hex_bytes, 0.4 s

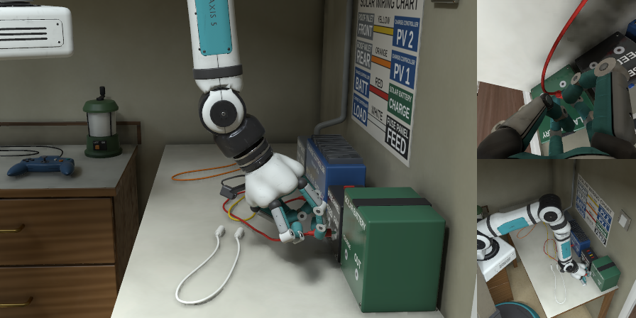R 117 371 848, 57 82 2, 82 -57 3, 26, tips 0 28 100, 26 -8 108, 12 12 145, -12 13 146, -25 -8 109. Base. Camera 456, 0 28 96, 100 0 0

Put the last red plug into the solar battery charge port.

8007F0824800800800EF1800800800800800800800800800800800800800800800800800800
